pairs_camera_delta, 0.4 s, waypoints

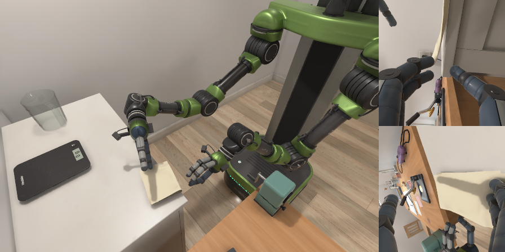R -139 127 619, 22 96 -16, -15 20 97, 126, tips 0 -75 146, 12 74 146, -12 73 147. L 12 180 661, -78 43 -45, 1 73 68, 22, tips 0 20 146, 12 -19 147, -12 -19 146. Camera 1366, -1 -73 -68

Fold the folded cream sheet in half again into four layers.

R: position x=+5 y=+2 z=+0 rotation rx=-1.7 ry=-5.3 rz=-5.3 thumb thumb_x=+0 thumb_y=+0 thumb_z=+0 index index_x=+0 index_y=+2 index_z=-1 middle middle_x=+0 middle_y=+2 middle_z=-1 | L: position x=+0 y=-1 z=-1 rotation rx=-0.3 ry=-0.2 rz=+0.2 grip=+6 thumb thumb_x=+0 thumb_y=+3 thumb_z=+0 index index_x=+0 index_y=-3 index_z=+0 middle middle_x=+0 middle_y=-3 middle_z=+0
